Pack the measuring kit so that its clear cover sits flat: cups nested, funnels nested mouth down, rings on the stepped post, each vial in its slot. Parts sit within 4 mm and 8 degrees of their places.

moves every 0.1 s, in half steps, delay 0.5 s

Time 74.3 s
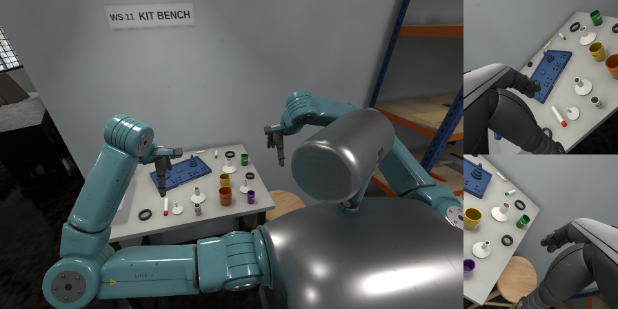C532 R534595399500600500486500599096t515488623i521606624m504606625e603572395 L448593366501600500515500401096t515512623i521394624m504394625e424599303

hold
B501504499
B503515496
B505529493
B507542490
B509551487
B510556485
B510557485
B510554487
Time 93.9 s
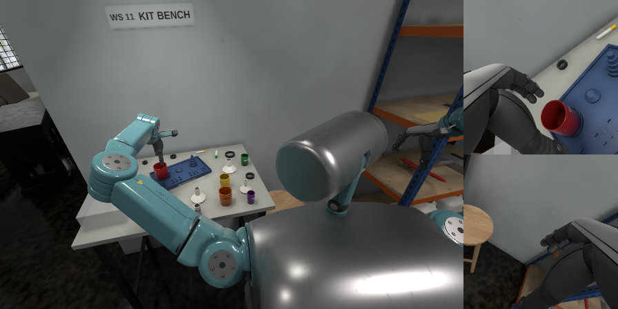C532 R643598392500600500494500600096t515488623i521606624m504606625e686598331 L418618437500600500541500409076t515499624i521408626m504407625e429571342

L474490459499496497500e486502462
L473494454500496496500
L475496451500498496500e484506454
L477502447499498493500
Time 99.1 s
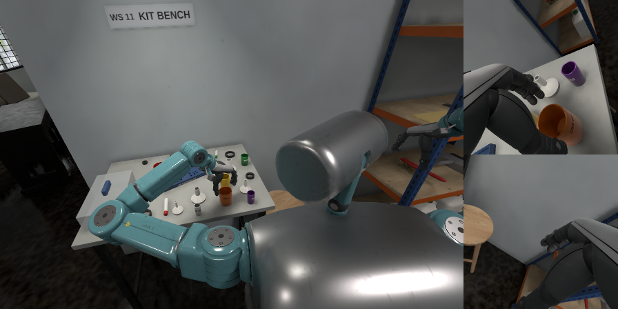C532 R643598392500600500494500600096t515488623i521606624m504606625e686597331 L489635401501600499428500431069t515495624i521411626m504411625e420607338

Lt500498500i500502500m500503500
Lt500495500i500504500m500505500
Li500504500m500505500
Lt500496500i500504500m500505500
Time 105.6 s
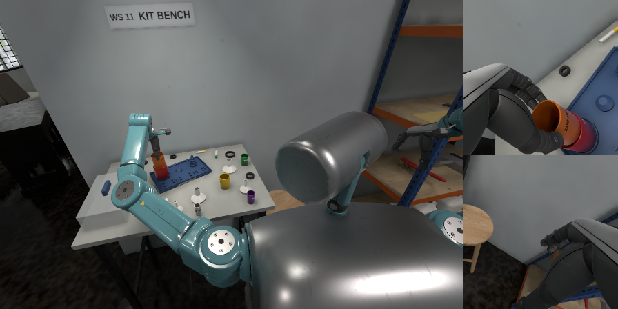C532 R643598392500600500494500600096t515488623i521606624m504606625e686598332 L412620445500600501532500405046t516486624i521424625m504424625e429599356

L500526500
L498522499
L498518499
L500512500
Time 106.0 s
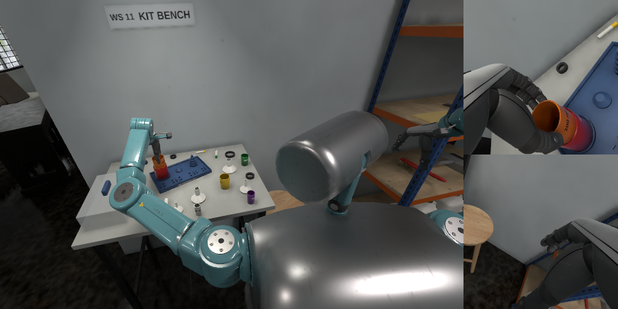C532 R643598392500600500494500600096t515488623i521606624m504606625e686598331 L412625445500600500532500405046t516486624i521424625m504424625e428601354

L502506501
hold
hold
Lt500494500i500504500m500502500
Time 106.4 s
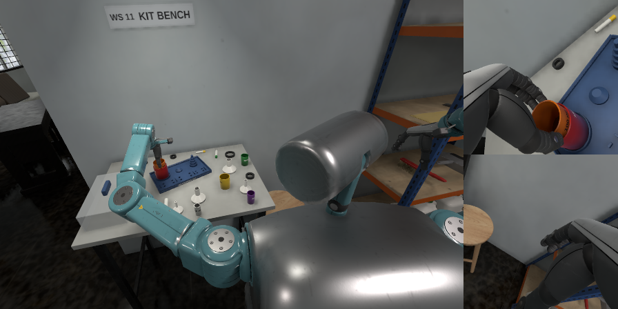C532 R643598392500600500494500600096t515488623i521606624m504606625e686598331 L412630445500600500532500405046t516486624i521424625m504424625e427603353

Lt500498500i500501500m500501500
Lt500501500i500499500m500499500
Lt500501500i500499500m500499500
Lt500502500i500498500m500498500
Lt500502500i500497500m500497500
Lt500505500i500494500m500493500
Lt500505500i500493500m500492500
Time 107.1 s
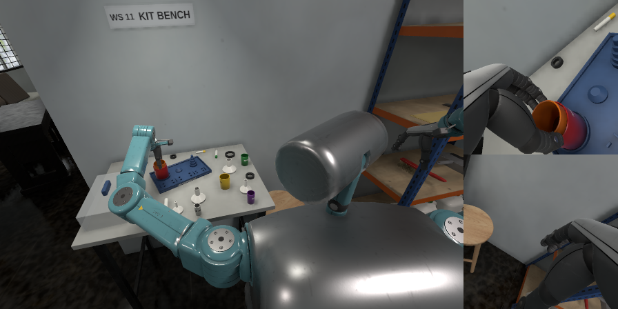C532 R643598392500600500494500600096t515488623i521606624m504606625e686598331 L412630445500600501532500405048t515487624i521423625m504423625e427603353

hold
Li500497500
hold
hold
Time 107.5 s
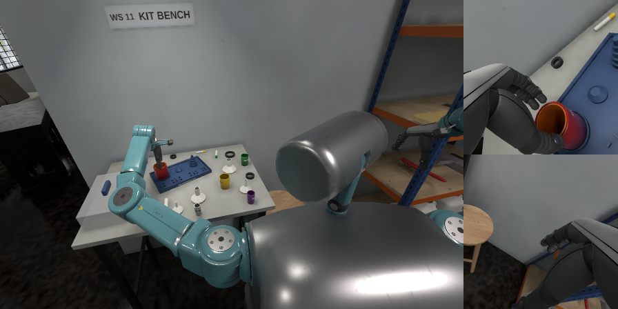C532 R643598392500600500494500600096t515488623i521606624m504606625e686598331 L412630445500600501532500405055t515489624i521419625m504419625e427603353

hold
L500490500
L501476498
L510462498500502500500
L521458496500506500500
L548472489500516500500
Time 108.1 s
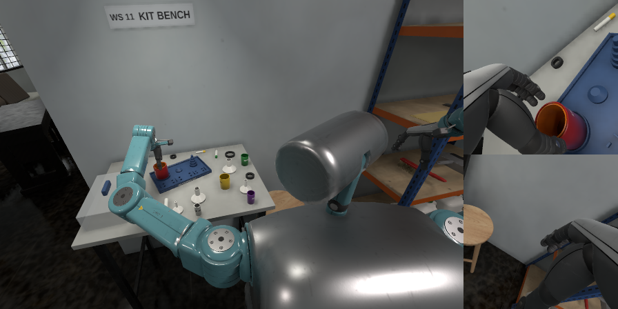C532 R643598392500600500494500600096t515488623i521606624m504606625e686598331 L412630445500600501532500405064t515493624i521414625m504414625e427603353

L572488482500524500500
L587496478500530500500
L593500474498532499500e489502480
L596500473498532499500
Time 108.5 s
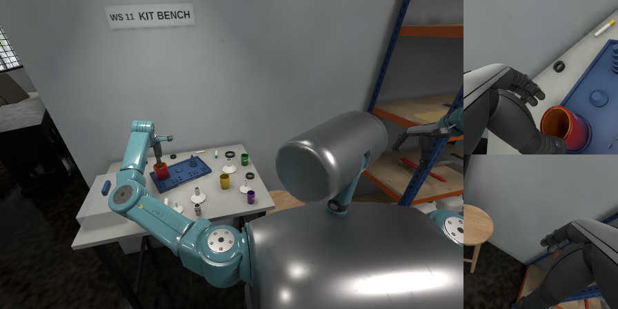C532 R643598392500600500494500600096t515488623i521606624m504606625e686598331 L414624445500600501530500405064t515493624i521414625m504414625e427601354

L594498472499532497500
L596500473499534497500
L600500474500534500500
L599500476500532500500
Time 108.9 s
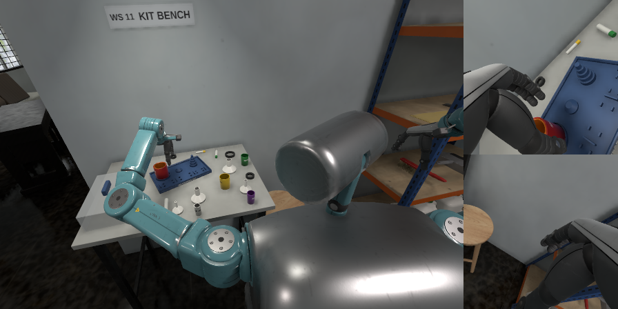C532 R643598392500600500494500600096t515488623i521606624m504606625e686598331 L432622440500600501510501401064t515493624i521414625m504414625e425602350

L598500478499532497500
L598500478499532497500e510496517
L596500477498532499500
L590498477500530500500
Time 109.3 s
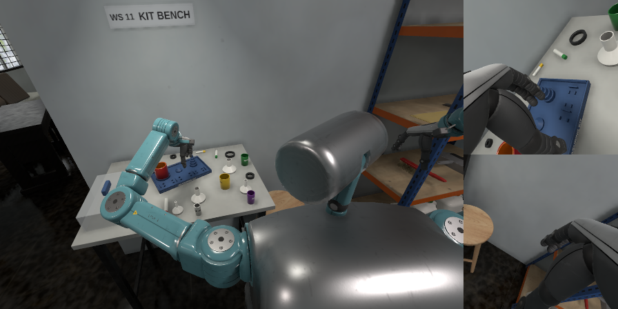C532 R643598392500600500494500600096t515488623i521606624m504606625e686598331 L452622434500600501486501401064t515493624i521414625m504414625e424603349

L580506479498528499500
L558518485499520497500
L539532490501514498500
L519538495
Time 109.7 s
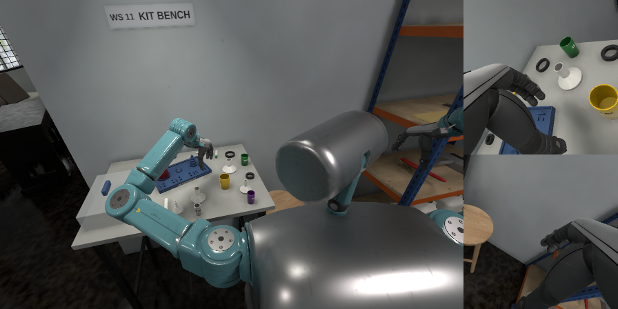C532 R643598392500600500494500600096t515488623i521606624m504606625e686597331 L473621429500600500463500407064t515493624i521414625m504414625e426603352

L505538498
L500532500
L500524500
L502514501
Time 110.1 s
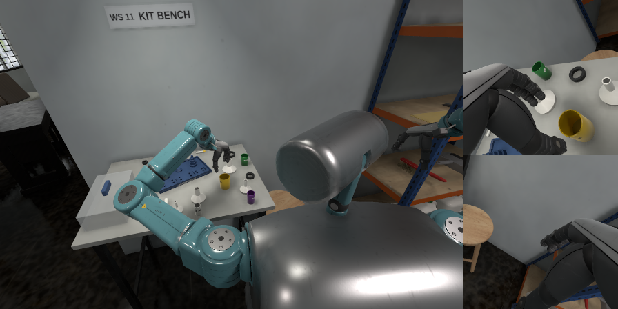C532 R643598392500600500494500600096t515488623i521606624m504606625e686597331 L486625426501600500449500414064t515493624i521414625m504414625e429605356

hold
hold
hold
L500508500
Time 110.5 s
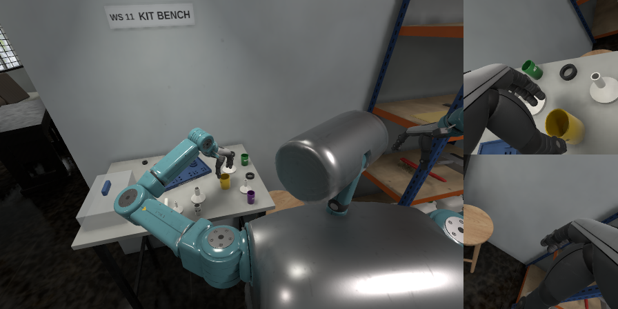C532 R643598392500600500494500600096t515488623i521606624m504606625e686597331 L487632426501600500448501414064t515493624i521414625m504414625e428608355

L500516500
L498522499
L501522498
L501518498
L500514500
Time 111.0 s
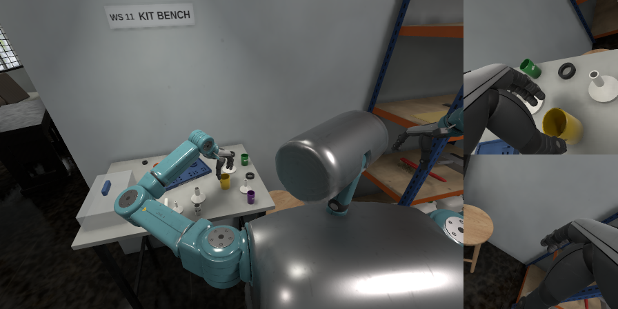C532 R643598392500600500494500600096t515488623i521606624m504606625e686597331 L488633426501600500448501414064t515493624i521414625m504414625e428608355

hold
L500504500
hold
Lt500495500i500505500m500505500
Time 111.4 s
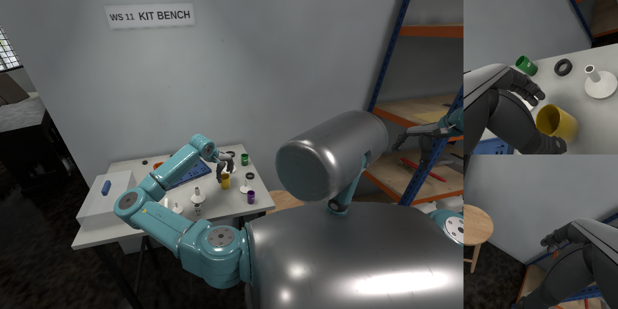C532 R643598392500600500494500600096t515488623i521606624m504606625e686597331 L488637425501600500448501414064t515493624i521414625m504414625e428610354

hold
Lt500495500i500505500m500505500
Lt500496500i500505500m500505500
Lt500496500i500505500m500505500
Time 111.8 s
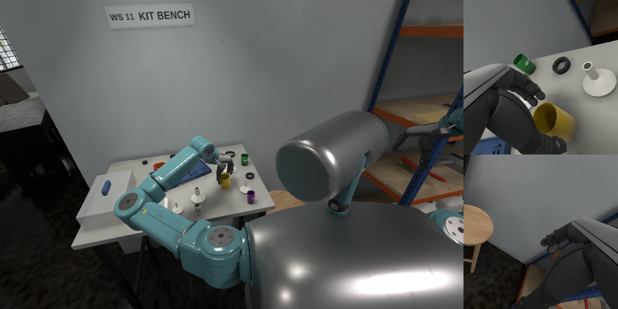C532 R643598392500600500494500600096t515488623i521606624m504606625e686597331 L488639425501600500448501414064t515493624i521414625m504414625e427610353

Lt500496500i500505500m500505500
Lt500496500i500505500m500505500
Lt500496500i500505500m500505500
Lt500496500i500505500m500505500
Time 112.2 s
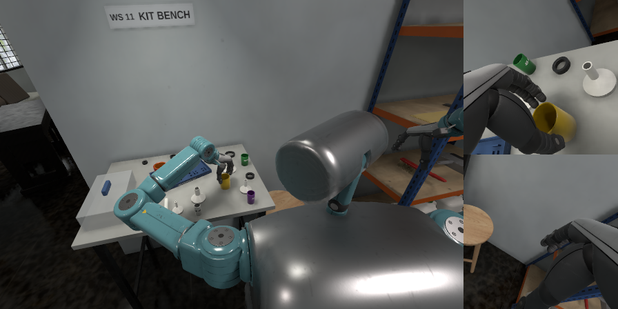C532 R643598392500600500494500600096t515488623i521606624m504606625e686597331 L488639425501600500448501414053t516488624i521420625m504420625e427610353

Lt500501500i500501500m500505500
Lt500497500i500502500m500501500
Lt500493499i500504499
Lt500490499i500505499m500500499
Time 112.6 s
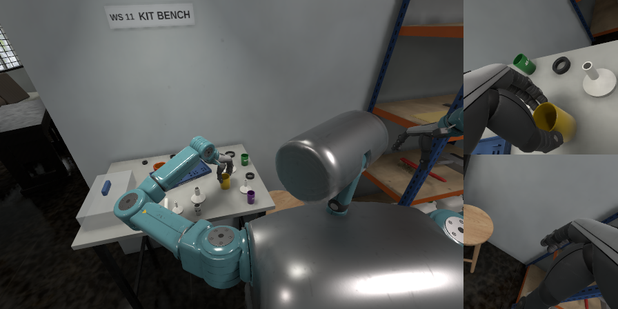C532 R643598392500600500494500600096t515488623i521606624m504606625e686597331 L488639425501600500448501414042t516483625i521426626m504426625e427610353

Lm500502499
Lt500491499i500506499m500504499
L500494500
L500484500
L500472500e502482505
L500460500
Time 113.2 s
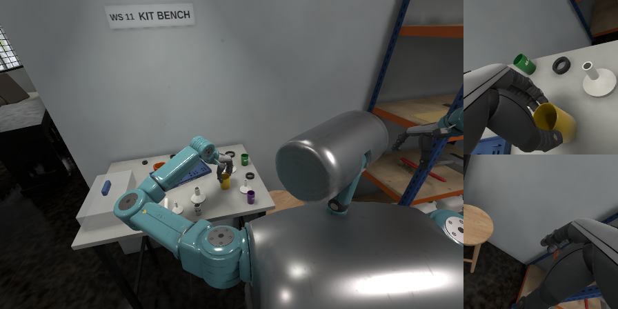C532 R643598392500600500494500600096t515488623i521606624m504606625e686597331 L488639425501600500448501414040t515483625i521428625m504427625e427610353

L500450500
L500446500
L496444500
L489442500500498500500
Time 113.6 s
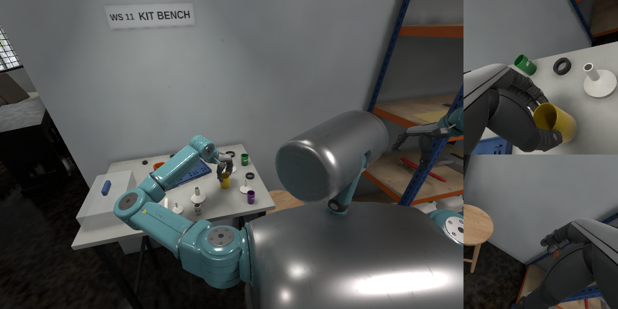C532 R643598392500600500494500600096t515488623i521606624m504606625e686597331 L488636425501600500448501414039t515482625i522428625m504428625e428609354

L474446504500492500500
L454458511499484502500
L432474517499478502500
L415486523500472500500
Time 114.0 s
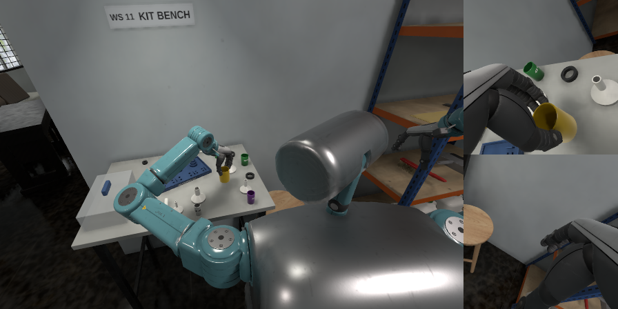C532 R643598392500600500494500600096t515488623i521606624m504606625e686597331 L488626425501600500448501414039t515482625i522428625m504428625e429604356

L405494525500468500500
L407498526500468500500e489492480
L404500527500468500500
L400500526502468501500
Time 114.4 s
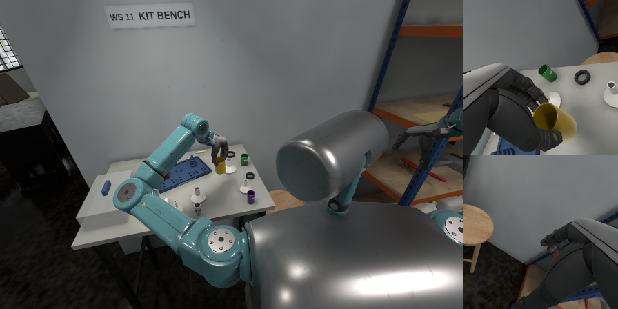C532 R643598392500600500494500600096t515488623i521606624m504606625e686597331 L480616427500600500455500410039t515482625i522428625m504428625e428601355

L400502528501468503500
L402500528499468502500
L406500528500468500500
L405500525502466501500
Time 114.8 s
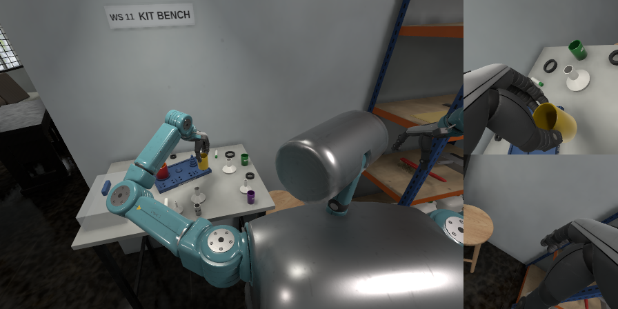C532 R643598392500600500494500600096t515488623i521606624m504606625e686597331 L460614432501600500477500403039t515482625i522428625m504428625e426600351

L408500524501468503500t501491499i499506499
L414500525501470503500
L428504522501474503500
L441508517502480501500
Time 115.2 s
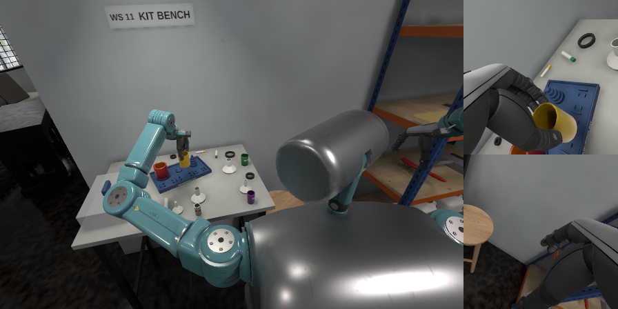C532 R643598392500600500494500600096t515488623i521606624m504606625e686597331 L439614438501600500500500400039t515482625i522428625m504428625e426599352

L459514511500486500500
L477518508499492502500
L492514503e497500497
L497506501
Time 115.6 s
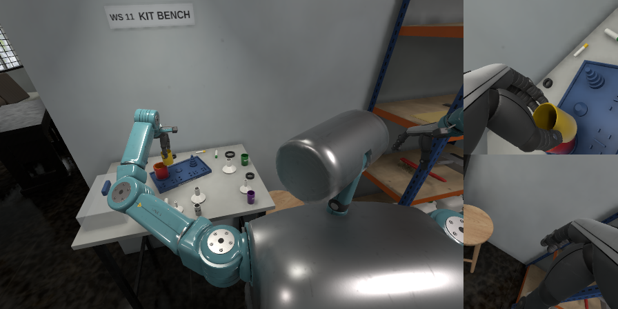C532 R643598392500600500494500600096t515488623i521606624m504606625e686597331 L420615443501600500523500403039t516483625i521428625m504428625e429598355

L500500500502500501500
hold
hold
hold
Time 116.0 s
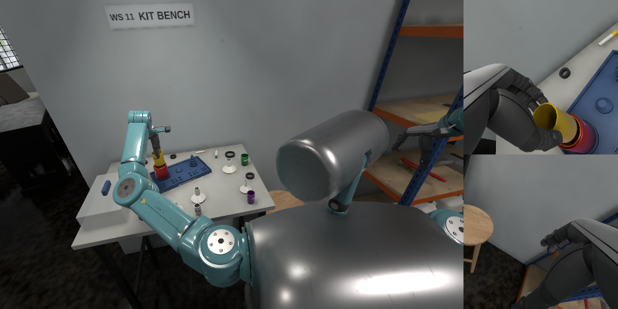C532 R643598392500600500494500600096t515488623i521606624m504606625e686597331 L412618446501600500532500405039t516483625i521428625m504428625e430598357

L500502500
L501504498501500498500
L502506496
L502504496
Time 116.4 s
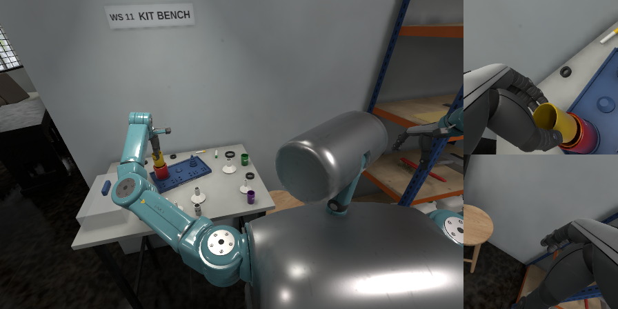C532 R643598392500600500494500600096t515488623i521606624m504606625e686598331 L412618446500600501532501405039t516483625i521428625m504428625e429598356

hold
hold
hold
L500504500
L500506500
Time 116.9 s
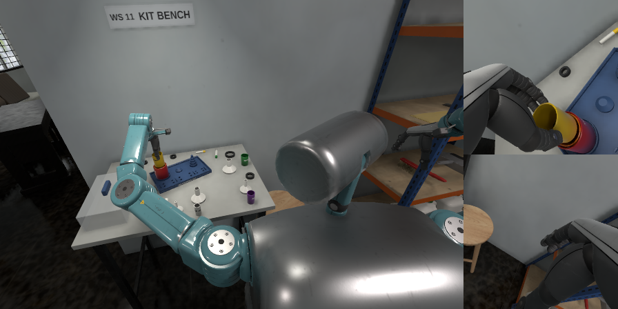C532 R643598392500600500494500600096t515488623i521606624m504606625e686598331 L412619445501600501532501405039t516483625i521428625m504428625e428598355

L499508502
L502510501
L502516501
L499522497
L499526497
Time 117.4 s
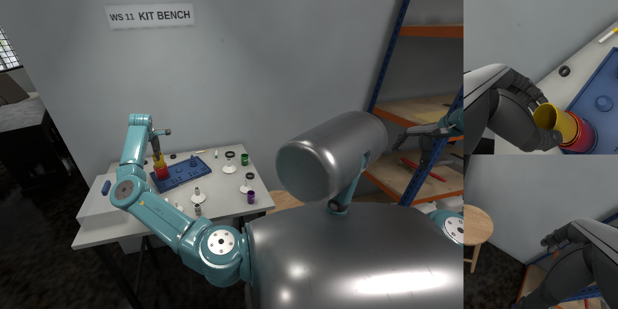C532 R643598392500600500494500600096t515488623i521606624m504606625e686598331 L412620445501600501532501405039t516483625i521428625m504428625e428599355

L500528500
L500526500
L500524500
L500520500
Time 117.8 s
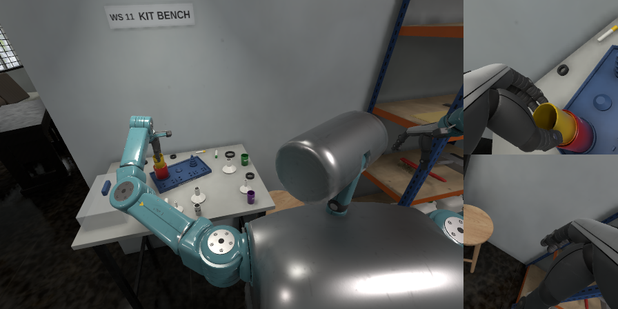C532 R643598392500600500494500600096t515488623i521606624m504606625e686598331 L412622445501600501532501405039t516483625i521428625m504428625e428600354

L500514500
hold
hold
hold
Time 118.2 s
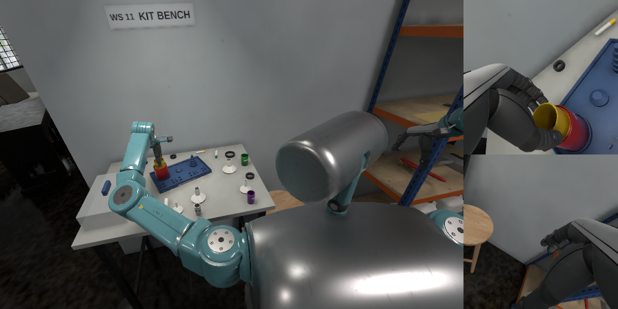C532 R643598392500600500494500600096t515488623i521606624m504606625e686598331 L412628445501600501532501405039t516483625i521428625m504428625e427603353

L500498500t500495500i500503500m500502500
Lt499500500i500501500m500501500
L501498503t500501500i500499500m500499500
Lt500501500i500498500m500498500
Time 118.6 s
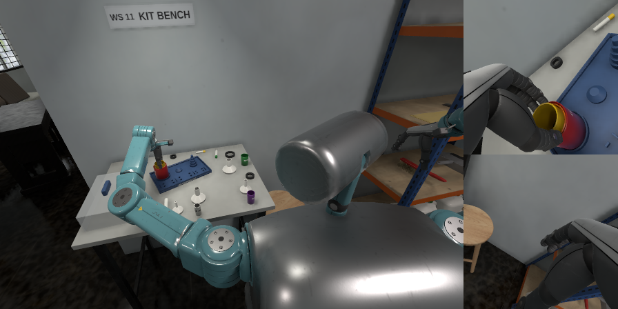C532 R643598392500600500494500600096t515488623i521606624m504606625e686598331 L412631445501600501532501405039t516483625i521428625m504428625e426604352

L500500500t500502500i500497500m500497500
Lt500503500i500497500m500497500
Lt500506500i500492500m500492500
Lt500504500
Lt500502500
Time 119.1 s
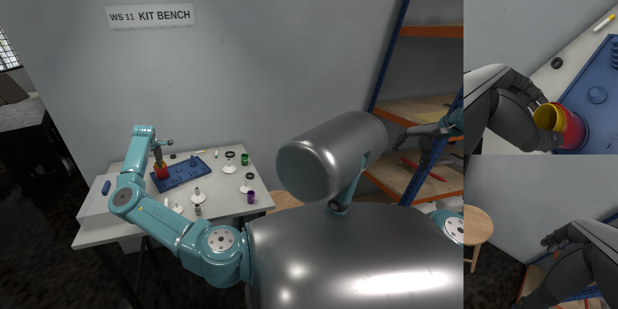C532 R643598392500600500494500600096t515488623i521606624m504606625e686598331 L412630445501600501532501405042t515484625i521427626m504427626e427603353

L500498500
L500488500
L504474500
L514464504500502500500
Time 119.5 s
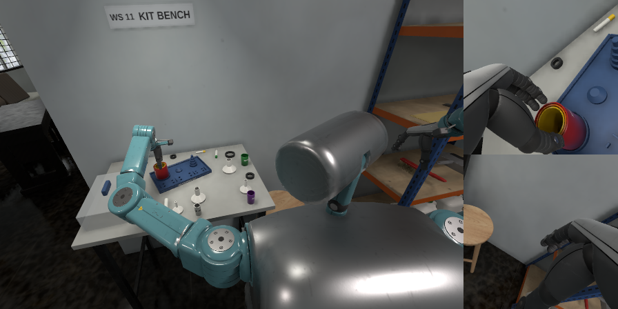C532 R643598392500600500494500600096t515488623i521606624m504606625e686598331 L412630445501600501532501405054t515489625i521420626m504420626e427603353

L527460509499504502500
L552472515499508502500
L578486520500512500500
L593496521500514500500e512496518
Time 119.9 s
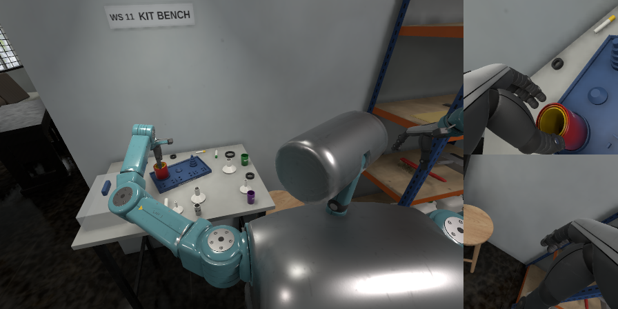C532 R643598392500600500494500600096t515488623i521606624m504606625e686598331 L413628445501600501532501405056t515489625i521418626m504418626e427602353

L599500522500514500500
L599500522500516500500
L600498524498516499500
L598500525498516499500
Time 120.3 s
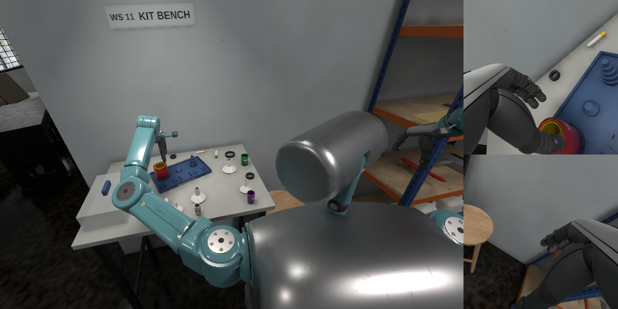C532 R643598392500600500494500600096t515488623i521606624m504606625e686598331 L423622448500600501527501404056t515489625i521418626m504418626e429601357

L600502526501514498500
L601502523501514498500e534494534
L604498521500516500500
L603498523500516500500
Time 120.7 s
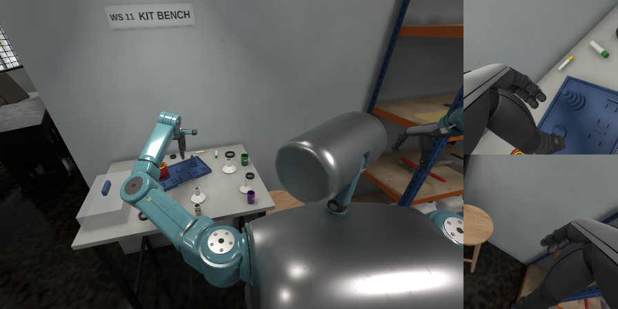C532 R643598391500600500494500600096t515488623i521606624m504606625e686598332 L444622453500600500516500401056t515489625i521418626m504418626e434600363

L602500525500516500500
L602500525501516498500
L600496524501516498500
L600496524500514500500
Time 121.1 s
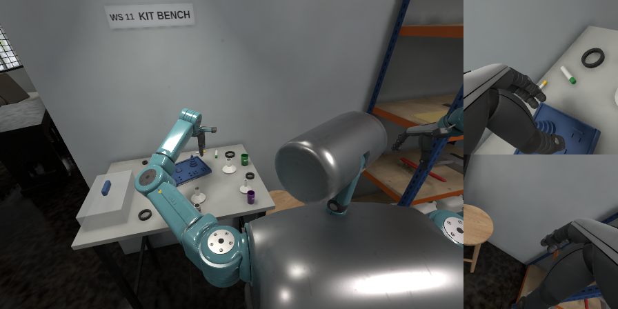C532 R643598392500600500494500600096t515488623i521606624m504606625e686598332 L466621458500600500504500400056t515489625i521418626m504418626e442599370

L598498524500514500500e568486530
L590504522502514501500
L575508518502512501500
L554524511500508500500
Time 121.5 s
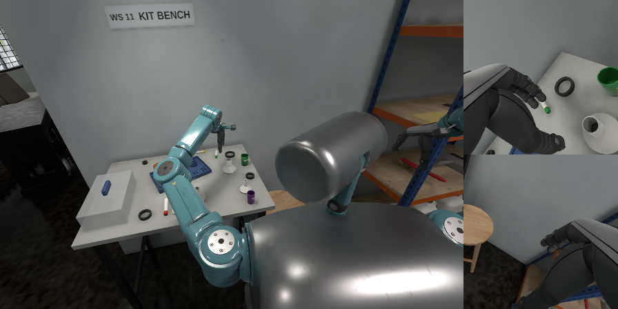C532 R643598392500600500494500600096t515488623i521606624m504606625e686598332 L488621463501600500493500400056t515489625i521418626m504418626e454599379

L532538507501506498500
L514542502
L504538500
L501532498
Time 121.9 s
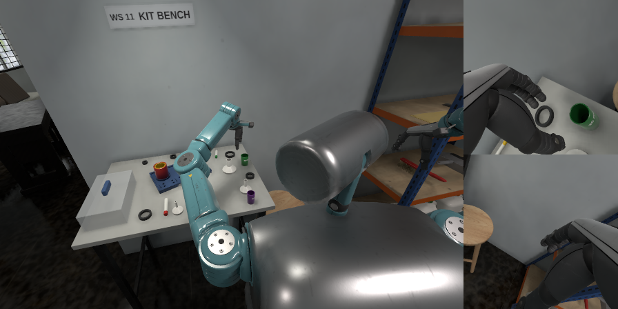C532 R643598391500600500494500600096t515488623i521606624m504606625e686597331 L507622468500600500483500401056t515489625i521418626m504418626e467597385

L498526499
L498514499
hold
L500500500
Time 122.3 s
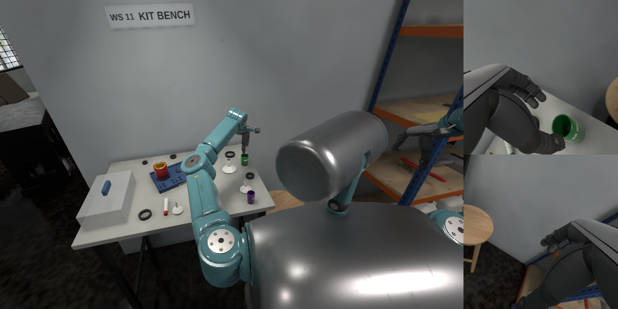C532 R643598392500600500494500600096t515488623i521606624m504606625e686597331 L512630468501600500480500402056t515489625i521418626m504418626e469601385

hold
hold
L500506500
L500514500
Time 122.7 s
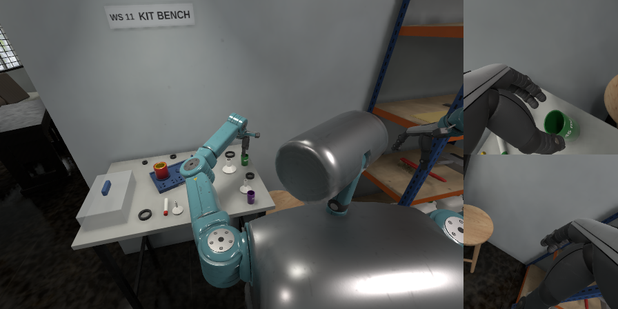C532 R643598392500600500494500600096t515488623i521606624m504606625e686597331 L512633468501600500480501402056t515489625i521418626m504418626e468604385

L500522500
L500524500
L501522498
L500516500
L502508501
Le500494500
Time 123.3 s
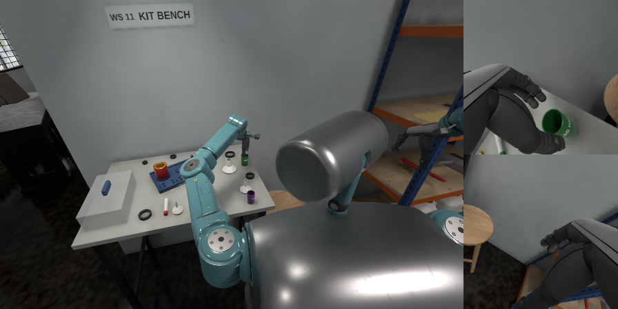C532 R643598392500600500494500600096t515488623i521606624m504606625e686597331 L512636468501600500480501402056t515489625i521418626m504418626e468605385

hold
hold
hold
Lt500495500i500505500m500506500
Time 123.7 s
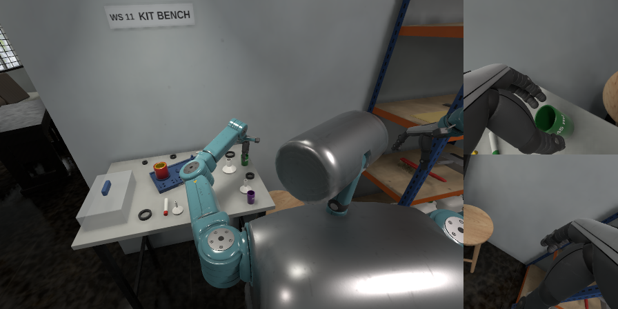C532 R643598392500600500494500600096t515488623i521606624m504606625e686597331 L512639468501600500480501402056t515489625i521418626m504418626e467607385

hold
Lt500495500i500505500m500506500
Lt500495500i500506500m500506500
Li500506500m500506500
Lt500495500i500507500m500506500
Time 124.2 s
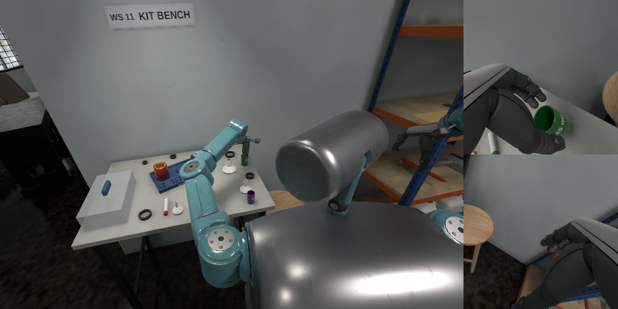C532 R643598392500600500494500600096t515488623i521606624m504606625e686597331 L512640468501600500480501402054t515488625i521419626m504419626e467606385

Lt500495500i500507500m500506500
Lt500494500i500507500m500506500
Lt500499499i500507499m500501499
Lt500494499i500503499m500502499
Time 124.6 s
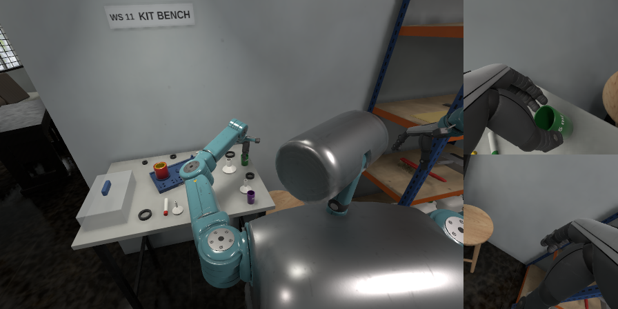C532 R643598392500600500494500600096t515488623i521606624m504606625e686597331 L512639468501600500480501402040t515482625i521427626m504428626e467606385

Lt500489498i500504499m501503499
Lt501488498
Li499506498m500504499
hold
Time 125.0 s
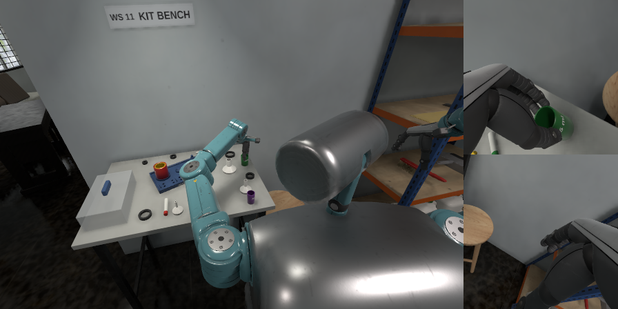C532 R643598392500600500494500600096t515488623i521606624m504606625e686597331 L512639468501600500480501402033t515481625i521433626m504432626e467606385

hold
L500490500
L500478500
L500464500
